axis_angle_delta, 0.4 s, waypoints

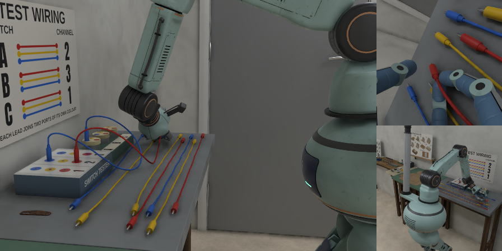R 455 -244 25, -7 -85 -53, 4 53 -85, 21, tips 0 -39 146, 8 4 147, -7 4 147. Base. Camera 224 885 308, 13 -97 -22, -99 -14 0

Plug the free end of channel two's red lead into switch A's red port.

position: 0.0 0.0 0.0; gripper: 1.1; thumb: 0.0 1.7 0.2; index: 0.0 0.0 0.0; middle: 0.1 0.1 0.0
base: 0.0 0.0 0.0
